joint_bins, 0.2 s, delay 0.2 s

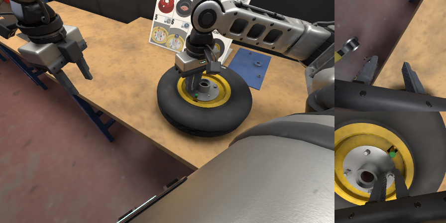R joints 55 69 -51 127 84 -102 -122, 341 -282 89, 0 0 -100, 9 100 0, 17. L joints 102 13 -95 81 -78 90 -72, 466 11 152, 0 0 -100, 65 -76 0, 50. Torso joints 345. Base. Head -32 54. Camera 102 -39 408, 50 -31 -81, -53 -85 0

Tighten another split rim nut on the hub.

127 129 128 128 128 130 99 39 128 128 128 128 128 128 128 117 128 128 128 128 128 128
